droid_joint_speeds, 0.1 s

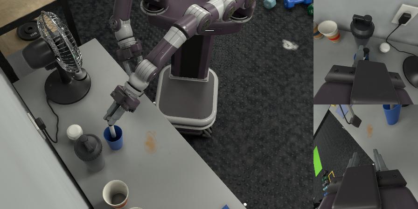R joints 23 -14 61 105 103 41 -119, 453 -203 165, 69 40 -60, 21 -91 -35, 45. L joints -36 78 -17 46 12 16 -17, 677 -268 195, 64 -53 -55, -66 -75 -5, 16. Torso joints 714. Camera 1234 1 1286, -50 -9 -86, -14 99 -2

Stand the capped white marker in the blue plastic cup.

[0.00, 0.00, 0.00, 0.00, 0.00, 0.00, 0.00, 0.52, 0.01, 0.16, 0.07, -0.03, 0.24, -0.19, -0.25, 1.00, 0.000]
